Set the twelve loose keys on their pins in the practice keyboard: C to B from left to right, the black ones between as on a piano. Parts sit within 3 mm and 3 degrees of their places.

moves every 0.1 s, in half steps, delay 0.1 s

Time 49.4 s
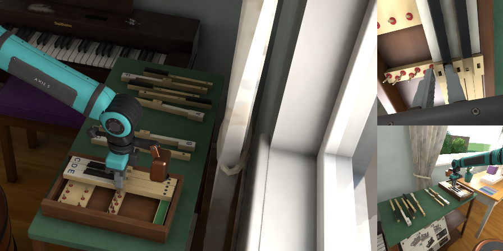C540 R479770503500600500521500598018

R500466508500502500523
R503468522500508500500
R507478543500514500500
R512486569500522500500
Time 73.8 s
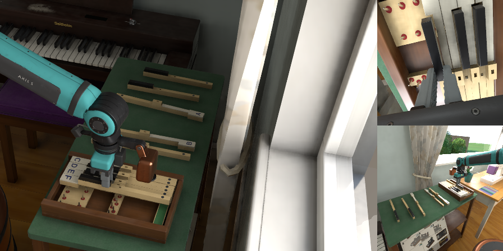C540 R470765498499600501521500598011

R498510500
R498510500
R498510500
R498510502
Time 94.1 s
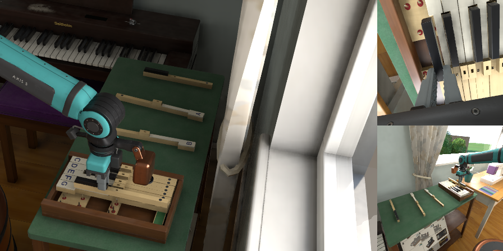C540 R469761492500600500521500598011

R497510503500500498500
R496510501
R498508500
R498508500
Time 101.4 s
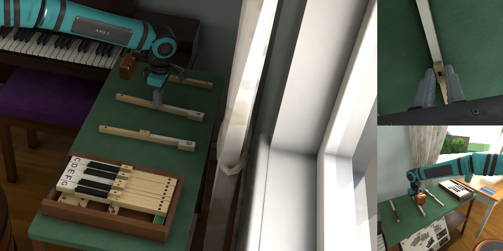C540 R500778603500600500473500404012

R498498499
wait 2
R498482499
R498460499
R496428495502504499500
R497408488502510499500
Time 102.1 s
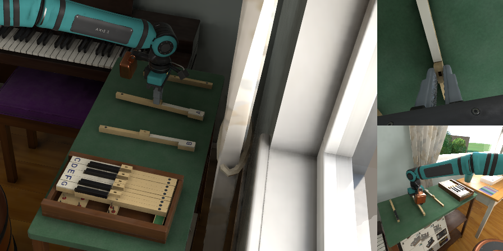C540 R500777603500600500473500404012

R494412471500522500500
R490432453500534500500
R484462431500550500500
R480484415500562500500
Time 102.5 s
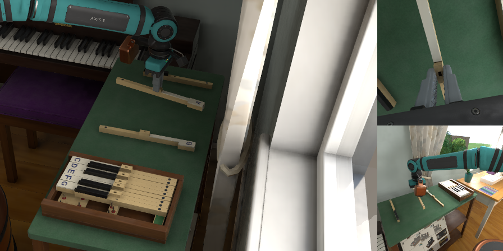C540 R499760599500600500461500408012

R477496406500570500500
R477496402499572498500
R478498402497574500500
R478496402499574501500
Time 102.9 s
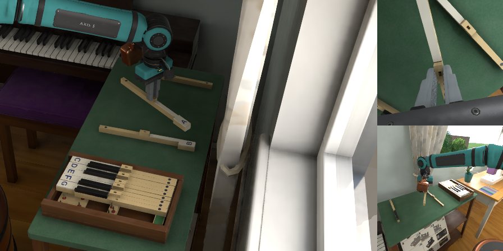C540 R495759582500600501426501433012

R478498402500574500500
R477496402500574500500
R476496401498572499500
R477496402498572500500
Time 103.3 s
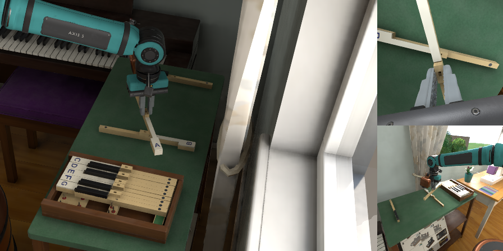C540 R492759566500600501405500470012

R477498403498574500500
R478498404500574500500
R478496404500574500500
R477498403500572500500
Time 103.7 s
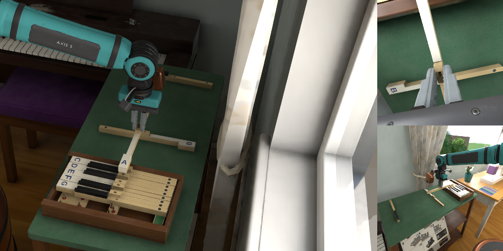C540 R487759545500600500403500525012

R476498402497572499500
R477498403497574499500
R478496403497574500500
R477496404500574500500
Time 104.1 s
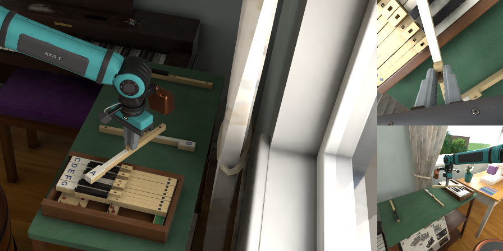C540 R484759528500600501422500563012

R477496404500572500500
R477496404498572499500
R476496403497572501500
R478496405497572501500
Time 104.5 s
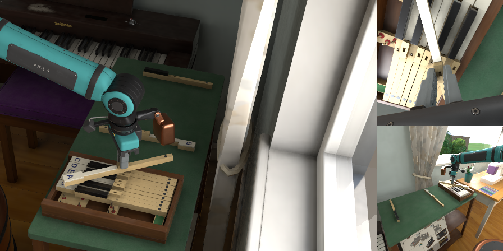C540 R479759508500600501466499594012

R480496416498566500500
R483498428498556500500
R487504448498538500500
R493510467498524500500
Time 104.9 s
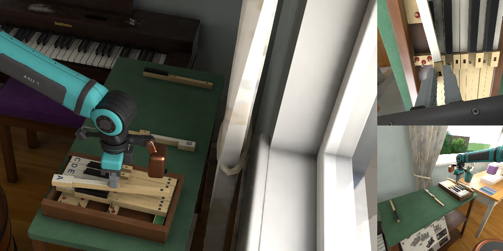C540 R475759491500600501510499599012

R496510487
R495502497500504500500
hold
R498496500
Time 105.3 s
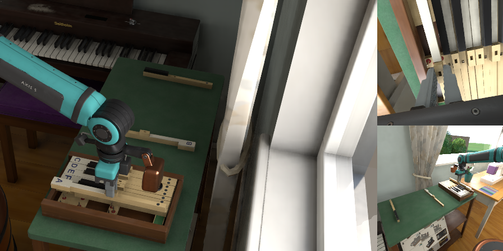C540 R475761486500600500521500598012

hold
hold
hold
R497496505
hold
